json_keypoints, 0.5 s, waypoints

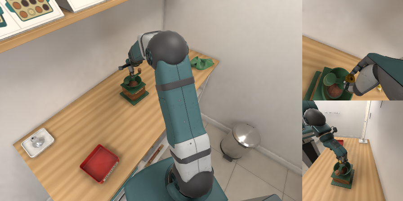R 700 0 192, 0 0 -100, 100 -2 0, 11, tips 15 28 124, 15 65 125, 7 44 64. Camera 10 145 803, 58 -23 -78, -37 -93 0
{"arm": {"points": [700.0, 0.7, 311.6, 684.5, 0.8, 191.5, 716.0, 0.2, 191.6], "thumb": [15.3, 27.7, 124.1], "index": [15.2, 64.6, 125.2], "middle": [6.7, 43.7, 64.3]}}

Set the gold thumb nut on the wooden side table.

{"arm": {"points": [684.7, 17.6, 331.6, 675.4, 17.3, 211.5, 695.4, 17.0, 211.6], "thumb": [16.2, 39.2, 121.4], "index": [17.0, 52.2, 121.7], "middle": [6.7, 44.7, 62.3]}}
